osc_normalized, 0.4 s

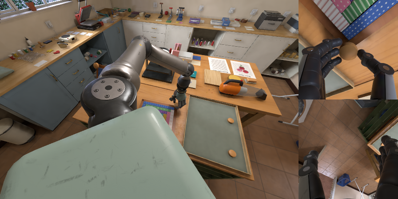R 390 -358 443, 0 0 -100, 0 100 0, 126, tips 0 -75 145, 23 74 147, 0 74 147, -23 74 147. L 493 402 57, 0 -4 -100, -7 100 -4, 37, tips 0 28 145, 23 -21 146, 0 -26 147, -23 -21 146. Base. Head 64 52. Camera 85 68 728, 27 55 -79, 90 -44 0

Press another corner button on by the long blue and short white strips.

[0.000, 0.000, 0.000, 0.000, 0.000, 0.000, -1.00, 0.000, 0.000, 0.000, 0.000, 0.000, 0.000, 0.000, 0.000, 0.000, 0.000, 0.000, 0.000, 0.006, 0.009, -0.034, 0.000, 0.000, 0.000, 0.66, 0.000, -0.030, 0.000, 0.000, 0.015, 0.001, 0.000, 0.017, 0.003, 0.000, 0.017, 0.000, 0.000, 0.000, 0.000, 0.000, 0.000]
